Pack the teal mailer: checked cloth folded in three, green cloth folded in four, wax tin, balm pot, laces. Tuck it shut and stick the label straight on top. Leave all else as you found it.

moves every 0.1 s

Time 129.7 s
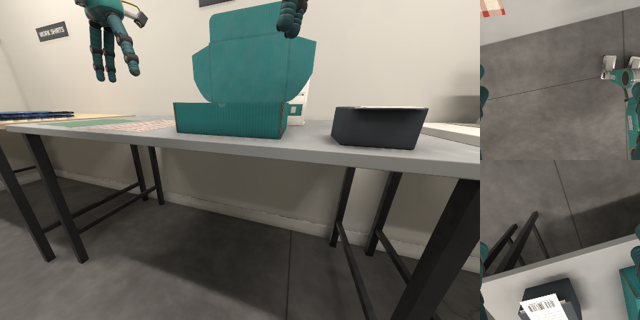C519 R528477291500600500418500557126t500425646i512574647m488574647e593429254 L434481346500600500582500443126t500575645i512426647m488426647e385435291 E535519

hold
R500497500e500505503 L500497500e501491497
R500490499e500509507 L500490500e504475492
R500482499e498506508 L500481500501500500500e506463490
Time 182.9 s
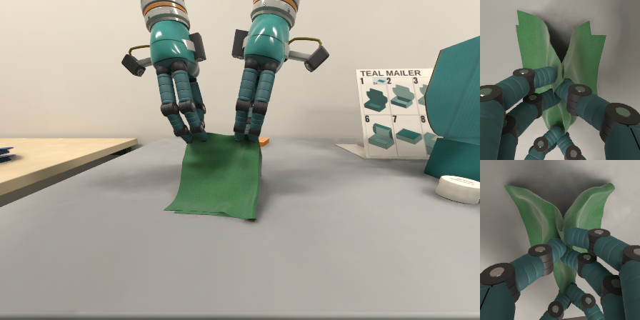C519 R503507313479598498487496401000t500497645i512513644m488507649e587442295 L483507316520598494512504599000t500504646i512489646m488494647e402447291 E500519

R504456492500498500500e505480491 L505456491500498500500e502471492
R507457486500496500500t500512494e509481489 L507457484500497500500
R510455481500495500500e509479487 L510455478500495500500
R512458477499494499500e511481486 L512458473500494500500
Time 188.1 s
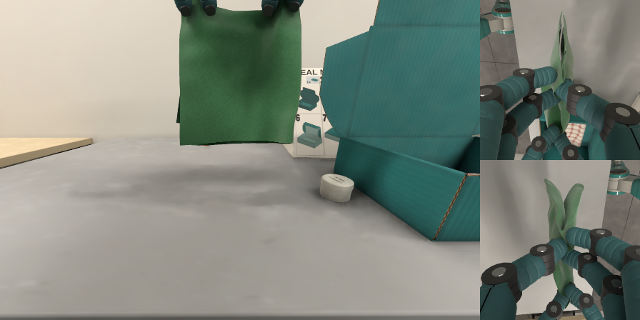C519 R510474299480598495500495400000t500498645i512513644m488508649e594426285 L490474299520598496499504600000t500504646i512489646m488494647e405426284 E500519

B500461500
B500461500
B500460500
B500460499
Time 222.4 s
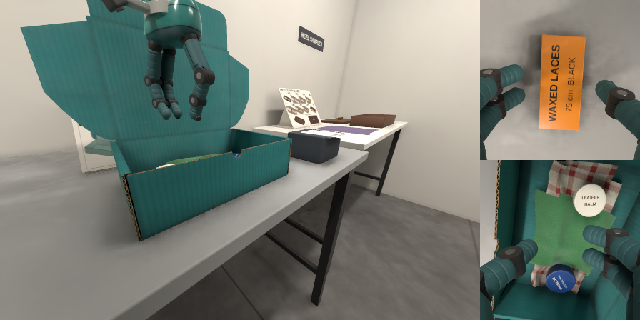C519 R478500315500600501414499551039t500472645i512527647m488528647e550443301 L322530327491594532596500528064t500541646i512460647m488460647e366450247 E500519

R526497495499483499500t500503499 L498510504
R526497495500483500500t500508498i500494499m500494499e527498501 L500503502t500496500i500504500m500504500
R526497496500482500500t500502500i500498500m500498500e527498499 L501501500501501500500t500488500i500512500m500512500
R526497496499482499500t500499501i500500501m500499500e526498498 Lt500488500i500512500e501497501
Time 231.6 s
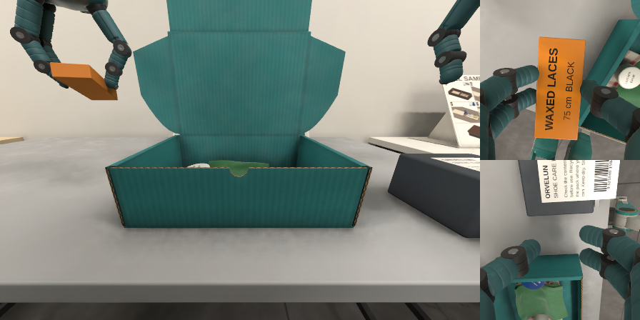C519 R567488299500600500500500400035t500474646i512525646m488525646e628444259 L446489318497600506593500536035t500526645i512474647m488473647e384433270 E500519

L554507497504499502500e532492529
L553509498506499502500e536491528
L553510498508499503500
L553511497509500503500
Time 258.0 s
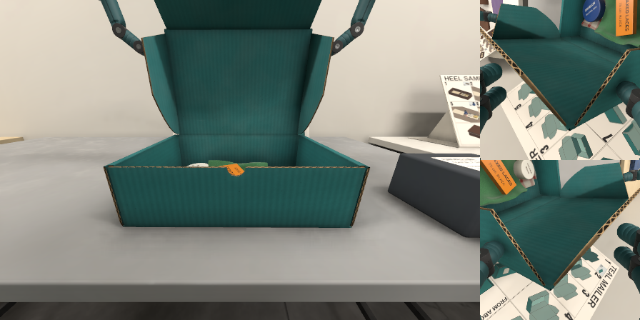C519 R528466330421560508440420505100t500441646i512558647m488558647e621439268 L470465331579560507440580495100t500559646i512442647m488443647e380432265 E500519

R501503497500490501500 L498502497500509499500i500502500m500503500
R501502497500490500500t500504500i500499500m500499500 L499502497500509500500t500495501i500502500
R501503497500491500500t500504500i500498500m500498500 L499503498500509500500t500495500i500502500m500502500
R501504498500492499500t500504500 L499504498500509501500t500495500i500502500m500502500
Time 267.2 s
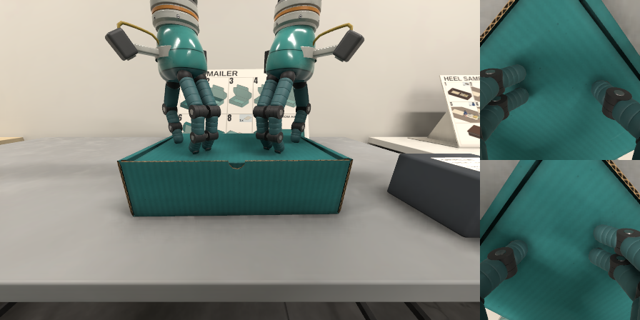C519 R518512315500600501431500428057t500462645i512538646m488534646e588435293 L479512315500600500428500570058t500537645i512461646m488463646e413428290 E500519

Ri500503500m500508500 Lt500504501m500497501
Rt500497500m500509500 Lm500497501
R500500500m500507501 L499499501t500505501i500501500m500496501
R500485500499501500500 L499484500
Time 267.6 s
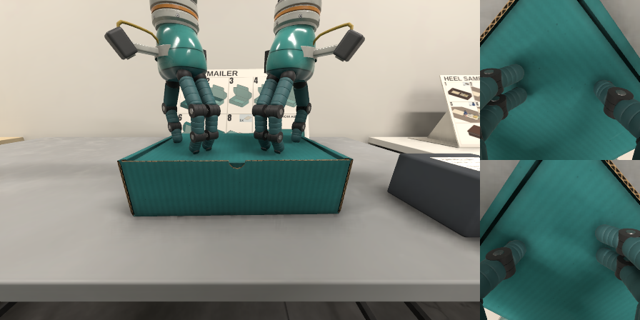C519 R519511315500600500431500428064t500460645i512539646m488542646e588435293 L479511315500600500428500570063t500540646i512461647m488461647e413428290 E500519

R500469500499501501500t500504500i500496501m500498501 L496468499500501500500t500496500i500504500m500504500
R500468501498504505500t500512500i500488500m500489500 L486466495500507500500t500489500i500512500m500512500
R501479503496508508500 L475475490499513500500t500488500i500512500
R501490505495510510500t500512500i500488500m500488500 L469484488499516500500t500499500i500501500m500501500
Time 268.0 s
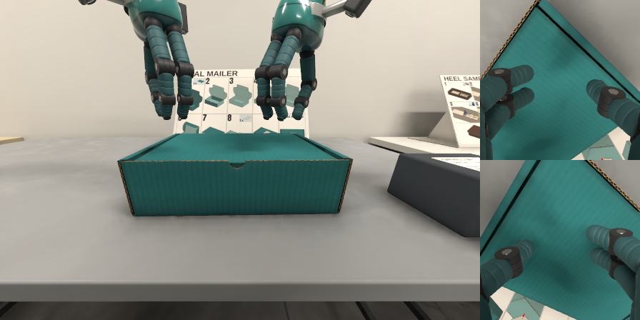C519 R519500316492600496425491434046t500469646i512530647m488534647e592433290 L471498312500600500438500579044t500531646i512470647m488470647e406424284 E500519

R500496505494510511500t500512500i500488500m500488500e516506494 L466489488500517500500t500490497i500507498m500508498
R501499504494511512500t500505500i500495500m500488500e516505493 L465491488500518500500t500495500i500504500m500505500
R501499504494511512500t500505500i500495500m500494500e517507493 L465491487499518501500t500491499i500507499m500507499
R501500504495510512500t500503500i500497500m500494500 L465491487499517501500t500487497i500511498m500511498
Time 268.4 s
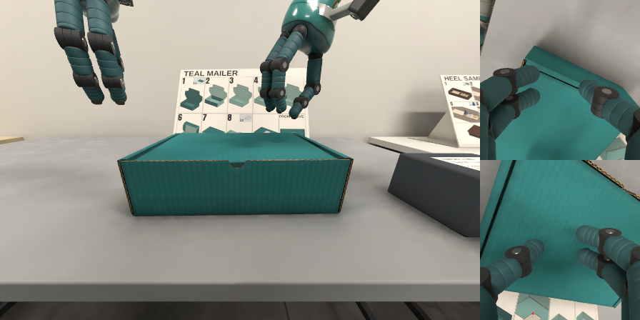C519 R518499317473596490419472449028t500478646i512522647m488523647e599435287 L456494307499600500461500592033t500525645i512475646m488475646e391426274 E500519

R501501504495511512500t500505499i500496499m500497499 L465492487500517500500t500501500i500501500m500501500
R501499504494511512500t500512496i500491497m500491497 L465492487500518500500t500504501i500498501m500498501
R501499504494510511500t500503499i500498499m500497499 L465492488499518500500m500495501
R501500504495510511500t500497501i500501501m500500501 L465492488499517500500e479507470
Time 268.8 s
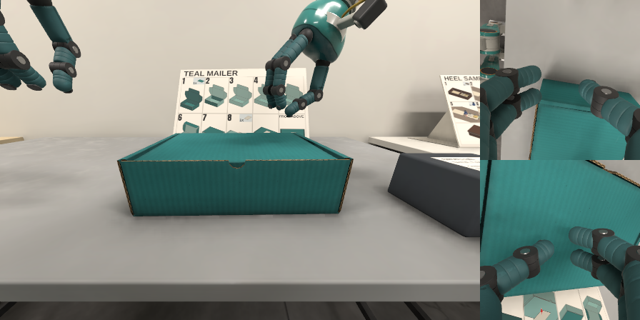C519 R518499319455589488418454465014t500485643i512516645m488517645e606440284 L440490301500600500487500599034t500526645i512475647m488475647e379430261 E500519

R501500504495511512500t500494502 L468492488500516500500
R501500503494511512500 L481495492500510501500
R500500503495510511500
R500501503497506507500 L500500501
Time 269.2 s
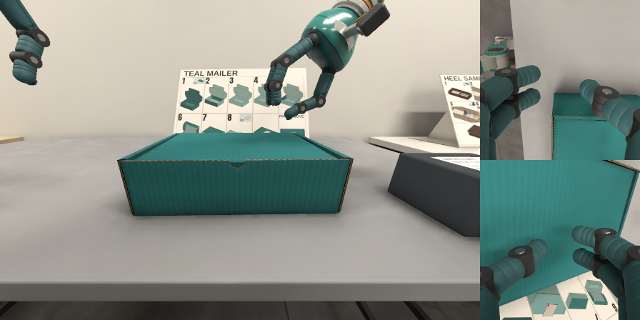C519 R518498321440579490423439482022t500480645i512519647m488519647e612444281 L433488299499600500499500600035t500526645i512475647m488474646e373432253 E500519

hold
hold
hold
R501500500 B500500499
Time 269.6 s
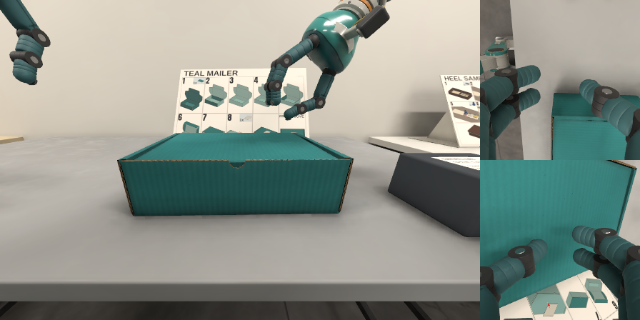C519 R518498321439578490423438483022t500480645i512519647m488519647e612445280 L433488299499600500499500600035t500526645i512475647m488474646e374432253 E500519

B497498492
B491495480
B484491465
B479487452
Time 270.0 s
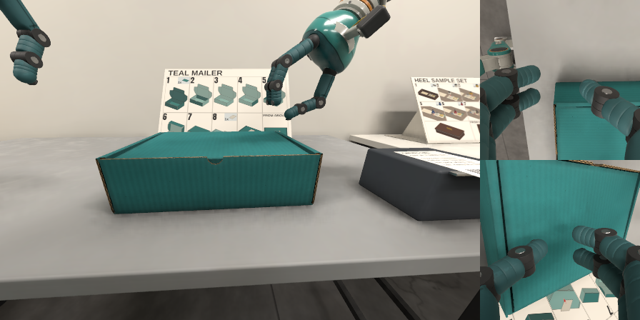C519 R518498321439579490423438483022t500480645i512519647m488519647e610445283 L433488299499600500499500600035t500526645i512475647m488474646e372432251 E500519

B474485441
B471484434
B469483430
B468482428
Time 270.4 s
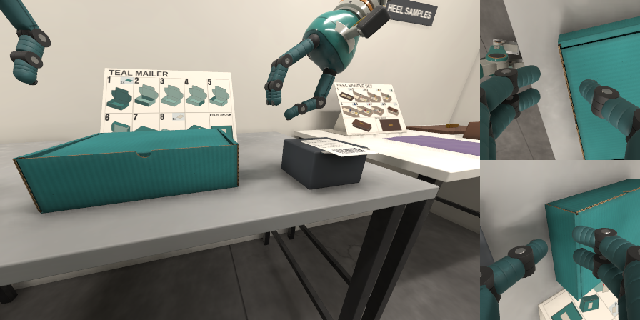C519 R518498321439578490423438483022t500480645i512519647m488519647e609445285 L433488299499600500499500600035t500526645i512475647m488474646e371432251 E500519

L500500499 B469483430
B472484435
B475486443
B480488453
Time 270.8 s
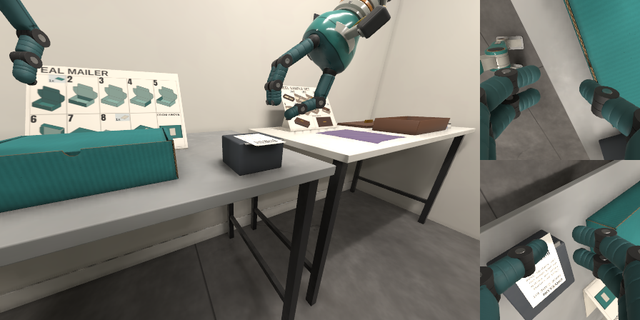C519 R518498321439578490424438483022t500480645i512519647m488519647e610445284 L433488299499600500499500600035t500526645i512475647m488474646e372432252 E500519

R499500500 B486492467
B492495481
hold
hold
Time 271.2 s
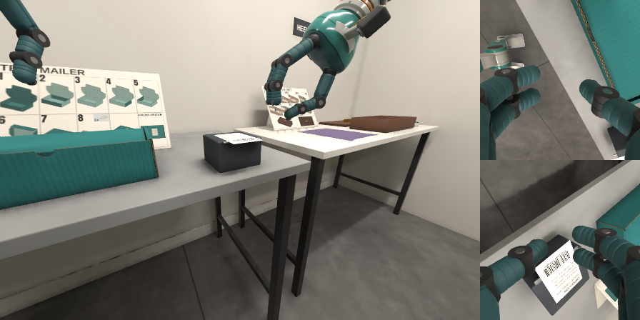C519 R518498321439578490423438482022t500480645i512519647m488519647e613445280 L433488299499600500499500600035t500526645i512475647m488474646e374432253 E500519

hold
hold
hold
hold
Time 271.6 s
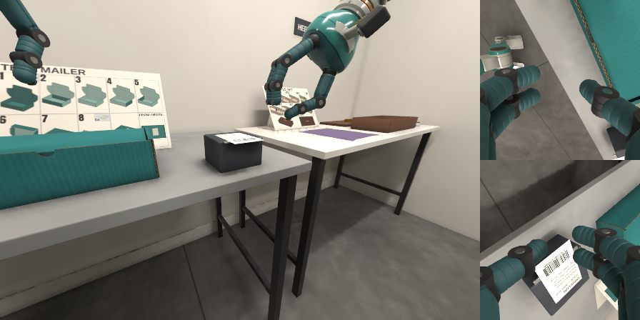C519 R518498321439579490423438483022t500480645i512519647m488519647e612445280 L433488299499600500499500600035t500526645i512475647m488474646e373432253 E500519

hold
R502502502498505505500
R505504504496510509500
R505504504495511511500
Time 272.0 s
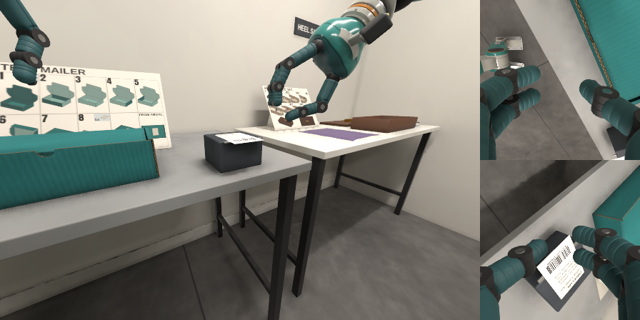C519 R519499322433574492427433490022t500480645i512519647m488519647e615447278 L433488299499600500499500600035t500526645i512475647m488474646e374432253 E500519

R502504503495510512500
R500504503494510512500
R499504503494511512500
R500504503495511512500
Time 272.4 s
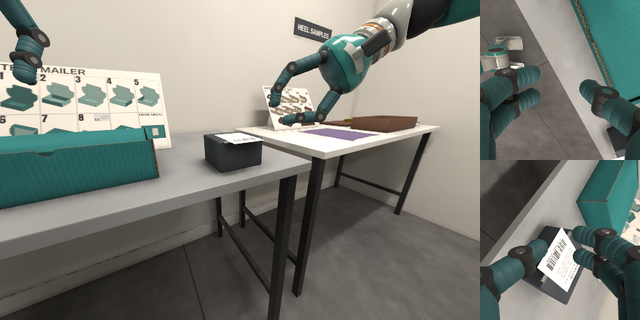C519 R519500323420561498440421507022t500480645i512519647m488519647e620452274 L433488299499600500499500600035t500526645i512475647m488474646e374432253 E500519

R501504503495511512500
R500504503495510512500
R500505503495510511500e509520491
R500505503494511511500e509524490
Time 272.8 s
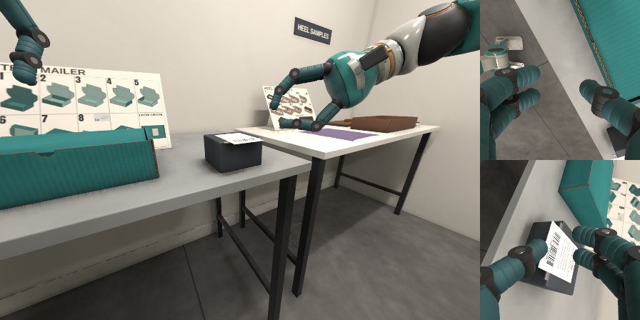C519 R519502325411544509459412524022t500480645i512519647m488519647e624460270 L433489299499600500499500600035t500526645i512475647m488474646e374432253 E500519

R500504503494511512500e508525490
R499504503495510512500e508523490
R499504502495509511500e506523491
R500502501497506507500e504516493
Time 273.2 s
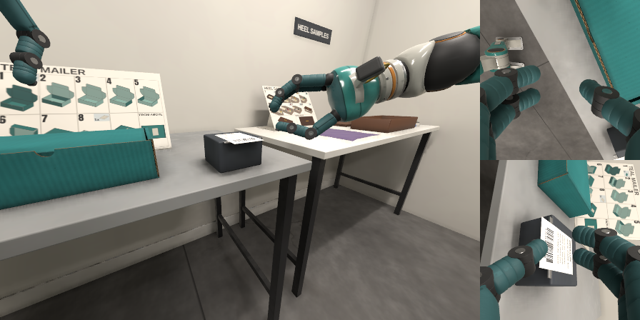C519 R519503326407530519478410537022t500480645i512519647m488519647e627470266 L433488299499600500499500600035t500526645i512475647m488474646e374432253 E500519

hold
hold
hold
R493509500507500503500
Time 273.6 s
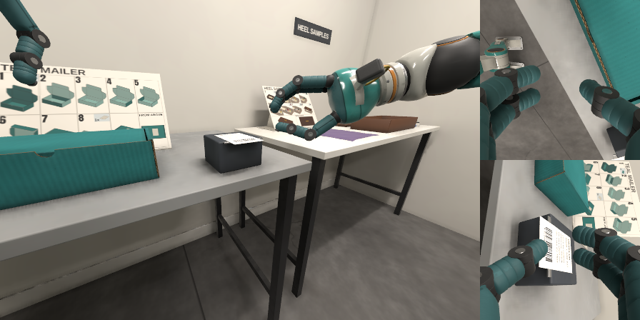C519 R518504327406529521479409535022t500480645i512519647m488519647e628471265 L433488299499600500499500600035t500526645i512475647m488474646e374432253 E500519

R487518500513500507500e496548496
R486522500515500509500e492564492
R487521501516500509500e487566488
R487520501516500509500e481566485
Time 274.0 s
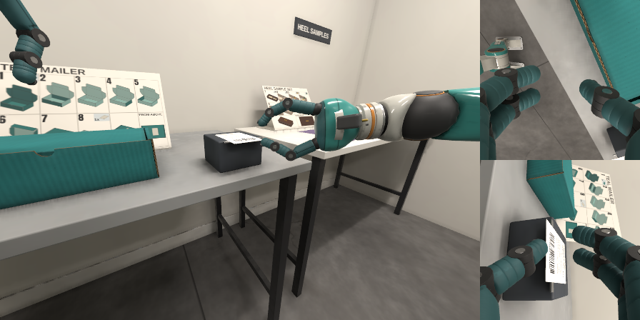C519 R512512327404511525492401513022t500480645i512519647m488519647e624495263 L433488299499600500499500600035t500526645i512475647m488474646e373432253 E500519

R487520502515501509500e475564483
R487514508510501506500e475546492
R488507514505500503500e477527503
R489502517502500501500
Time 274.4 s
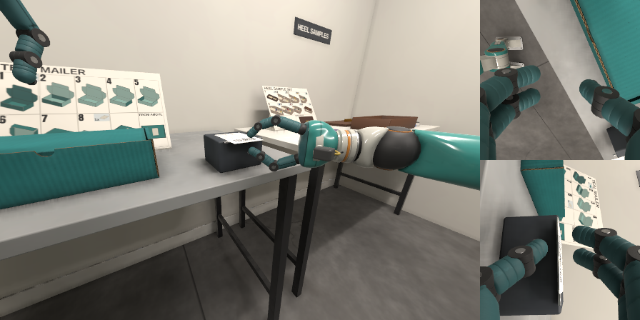C519 R508517330404500526500400500022t500480645i512519647m488519647e614515259 L433488299499600500499500600035t500526645i512475647m488474646e374432253 E500519

R490500516
R494500510
R498500504
hold
Rt500503501i500496500m500495500
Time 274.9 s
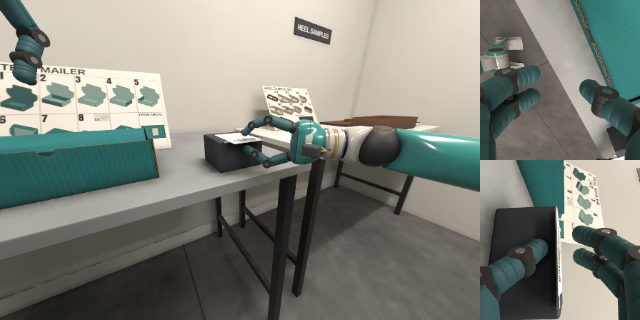C519 R505517335404500527500400500022t500480645i512519647m488519647e610516263 L433488299499600500499500600035t500526645i512475647m488474646e374432253 E500519

Rt500504501i500495500m500494500
Rt500505500i500495500m500494500
Rt500506500i500495500m500494500
Rt500506500i500495500m500494500
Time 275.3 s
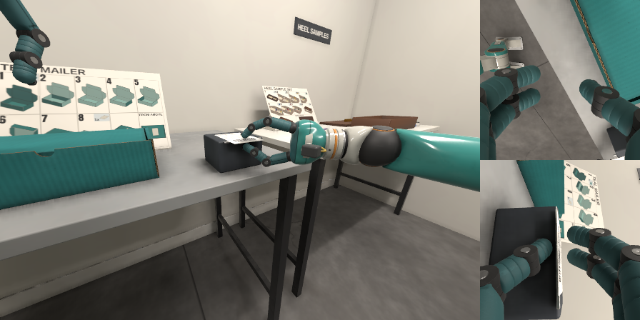C519 R505517335404500527500400500012t500485646i512514647m488513647e610516263 L433488299499600500499500600035t500526645i512475647m488474646e374432253 E500519

Rt500506500i500495500m500494500
Rt500506500i500494500m500494500
Rt500506500i500494500m500494500
Ri500494500
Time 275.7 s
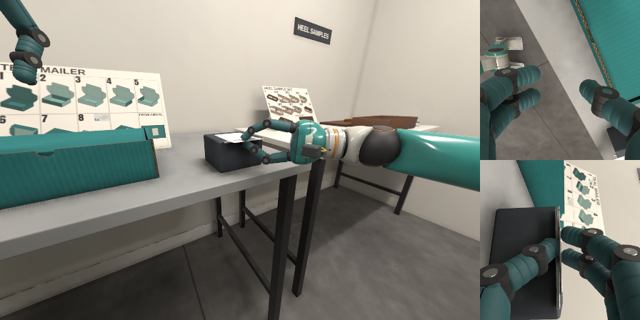C519 R505517335404500527500400500000t500492646i512508647m488507647e610516263 L433488299499600500499500600035t500526645i512475647m488474646e374432253 E500519

Rt500506497i500496498m500495497
Rt500511494i500492496m500491495
Rt500516491i500489494m500488494
Rt500515492
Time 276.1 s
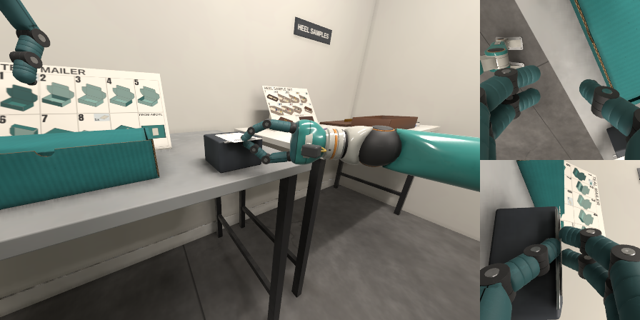C519 R505517335404500527500400500000t500493646i512507647m488506647e610516263 L433488299499600500499500600035t500526645i512475647m488474646e374432253 E500519

Rt500515492i500488494m500488494
R501495499i500489495
R501490499
R502488500m500488495
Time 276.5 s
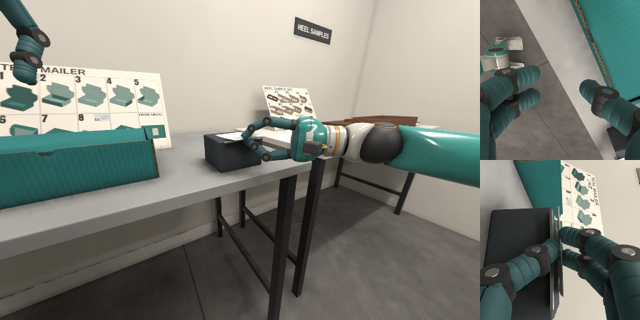C519 R505515335404500526500400500000t500494645i512507646m488505646e611515263 L433488299499600500499500600035t500526645i512475647m488474646e374432253 E500519

R501488501
R499485501
R499484502
R499483503
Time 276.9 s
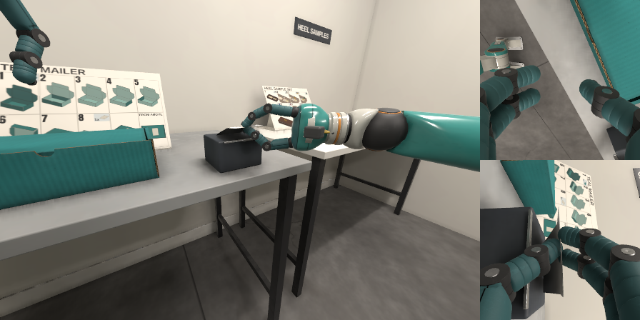C519 R505509335404500527500400500000t500494645i512507646m488505647e613511265 L433488299499600500499500600035t500526645i512475647m488474646e374432253 E500519

R499480503
R500473500e508480508
R501469497e511475507
R501479497
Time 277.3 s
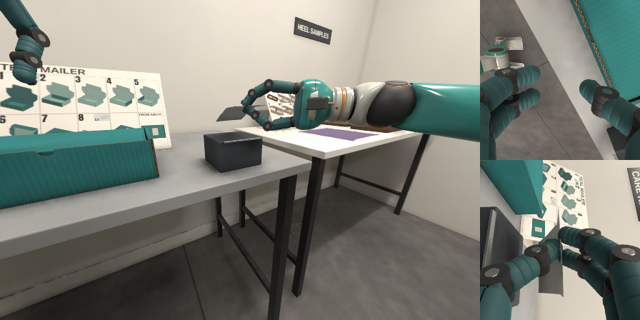C519 R505497335404500527500400500000t500494645i512507646m488505647e616503269 L433488299499600500499500600035t500526645i512475647m488474646e374432253 E500519

R501493499
hold
hold
R480493497499500500500 L492497512500507500500t500504500i500496500m500496500
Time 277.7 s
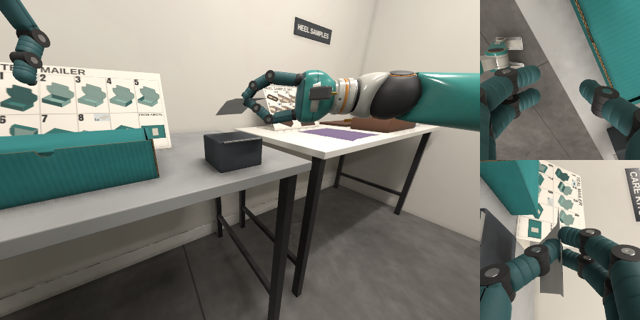C519 R505496335404500526500400500000t500494645i512507646m488505647e616502269 L433488299499600500499500600035t500526645i512475647m488474646e374432253 E500519

R459485493497500499500 L485495524500514500500t500509500i500491500m500492500
R451482492496500498500 L481495529500517500500m500492500
R452483492496500497500 L481495529500518500500
R453483491496500497500 L482494528500517500500
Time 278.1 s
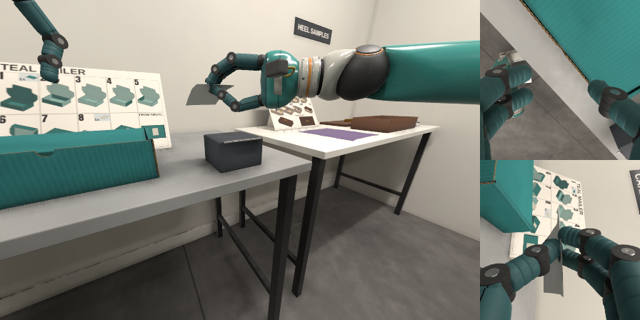C519 R488490332403503526498400505000t500494645i512507646m488505647e609487283 L427486308499600500519500598049t500534645i512467647m488468647e375433255 E500519

R453483491496500498500 L482494528500517500500
R453487492496500498500e461447530 L481494528501517500500
R451491492496500497500e456455525 L481495528501517500500e506498509
R450495491496500497500e451460521 L482494528501517500500
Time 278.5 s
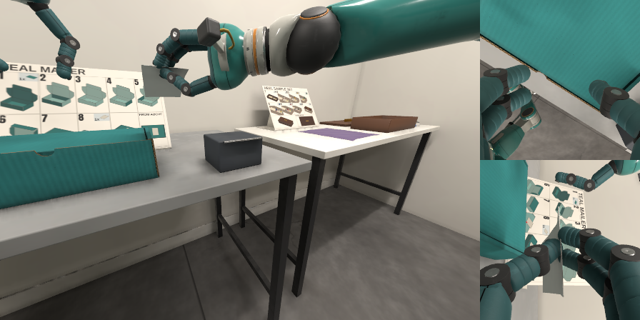C519 R464483328404509525494401512000t500494645i512507646m488505647e593464297 L417484322499600500547501588052t500535645i512466647m488466646e377432260 E500519

R450499491496500497500e447465517 L482493528501517500500
R451505491496500497500e447469512 L482495528500517500500
R451507491496500497500e446477508 L482494529500517500500
R451508491496500498500e445482504 L482494528500517500500
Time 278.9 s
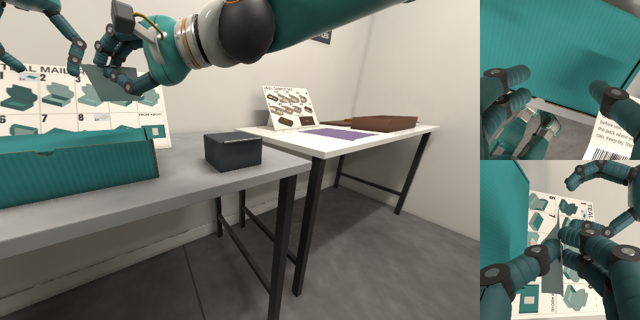C519 R443485324404514524490402517000t500494645i512507646m488505647e569452302 L410481335500600499568500574052t500535645i512466647m488466646e381432266 E500519

R451511491496500498500e444489501 L482495528501518500500
R450511491496500498500e446491497 L482494528501518500500
R454509491497500498500e449493494 L483494526501516500500
R473506494498500498500e467493494 L490497516500510501500
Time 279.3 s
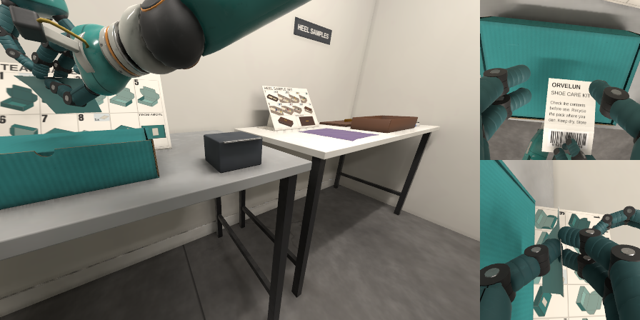C519 R421490320404518523487403523000t500494645i512507646m488505647e546448302 L402478347501600500584500554052t500535645i512466647m488466646e387433274 E500519

R491502498
R500499500
hold
R500502501501500500500 L499501500501499499500t500496500i500504500m500504500
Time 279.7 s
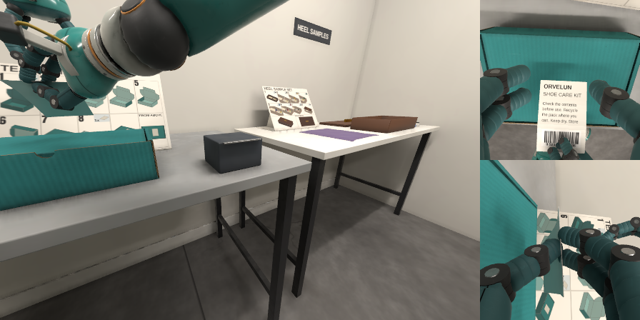C519 R419491319405519523486404524000t500494645i512507646m488505647e543448301 L401479348500600499586501551052t500535645i512466647m488466646e388433275 E500519

R496513504504499502500 L500508497505497494500t500488500i500512500m500512500
R493526506506499504500 L502516492508495489500i500512500
R493528505506499504500 L502520490510494486500t500488500i500512500m500512500
R495523504 L502520490510494486500t500489500i500512500m500512500
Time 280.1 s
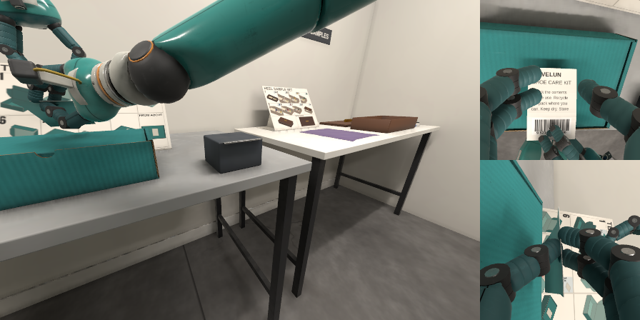C519 R417498321404514523489402518000t500494645i512507646m488505647e542461302 L402483346510599508583487555032t500525645i512476647m488476647e379436266 E500519

R498517501499500500500 L503519490510494486500t500495499i500504499m500504499
R500513500495500498500 L503520490510494486500t500498500i500503500m500502500
R501508500491500494500 L503520490509494487500t500496499i500503499m500503499
R500505500486500491500 L504520490508495489500t500489496i500509497m500509497
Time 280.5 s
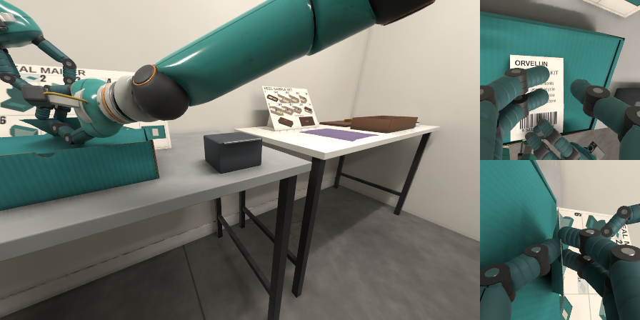C519 R416505321404516522488403521000t500494645i512507646m488505647e541464302 L403492342528593525572462558019t500518645i512483646m488482646e370441253 E500519

R500504499484500491500 L506518492505497493500t500499500i500501500m500501500
R500504499484500491500 L506517495502499497500t500494498i500505499m500505499
R501504500484500490500 L507516497t500504503i500498502m500498502
R501503501484500490500 L507516496t500498500i500502500m500501500
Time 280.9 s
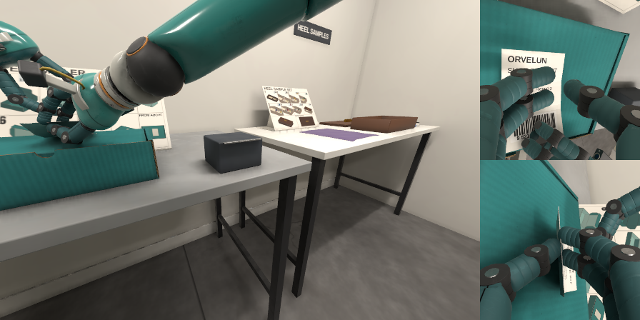C519 R416508321408536515473415545000t500494645i512507646m488505647e538455301 L406501339535588531566453558007t500512644i512488646m488488645e368443248 E500519

R500503500485500490500 L507515496t500504502i500498501m500497501
R500504500486500491500e492494497 L506514497t500502501m500499501
R500503499491500495500e497500499 L503509498
hold
